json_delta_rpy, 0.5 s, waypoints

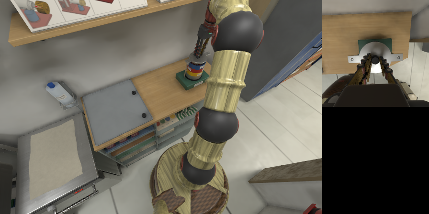R 583 -408 244, 8 0 -100, 2 -100 0, 26. Base. Camera 39 154 775, 47 -24 -85, -46 -89 0

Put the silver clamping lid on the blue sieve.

{"arm": {"position": {"x": -1.0, "y": 0.6, "z": -16.9}, "rotation": {"roll": -0.1, "pitch": -0.1, "yaw": 0.1}, "grip": 0.00}}
